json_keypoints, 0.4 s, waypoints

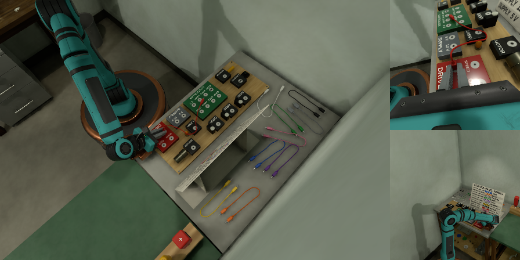R 553 91 39, -16 81 -56, 98 20 0, 12. Camera 1059 23 1019, -39 18 -90, 55 84 -7
{"arm": {"points": [573.0, -6.4, 106.5, 537.6, 87.7, 38.9, 568.8, 94.0, 39.0]}}

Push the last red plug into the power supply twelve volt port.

{"arm": {"points": [573.6, -8.5, 107.9, 531.6, 84.4, 40.7, 576.3, 93.6, 40.9]}}
